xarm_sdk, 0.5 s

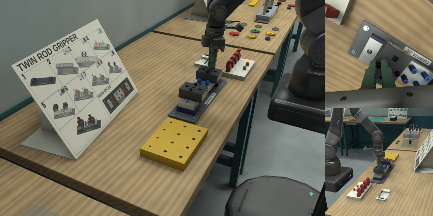R 412 74 96, 0 0 -100, -58 81 0, 9. Base. Camera 53 1173 616, 39 -75 -53, -88 -47 1
arm.set_servo_cartesian([411.5, 74.4, 95.9, -179.9, 0.2, -144.3])
arm.set_gripper_position(68)
base.move(0.0, 0.0, 0.0)

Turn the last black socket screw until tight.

arm.set_servo_cartesian([411.5, 73.7, 95.1, -180.0, 0.0, -137.1])
arm.set_gripper_position(184)
base.move(0.0, -0.2, 0.0)
